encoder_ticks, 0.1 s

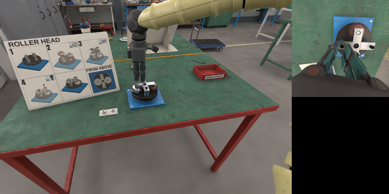R joints 135 27 53 102 -52 -73 -23, 708 -65 924, 0 0 -100, -98 19 0, 19. Torso joints 405. Camera 135 -13 1264, 76 -11 -64, -14 -99 0
3589,2354,2645,3208,1455,1222,1782,19,405

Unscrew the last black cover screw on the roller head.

3589,2355,2647,3208,1455,1221,1778,0,405
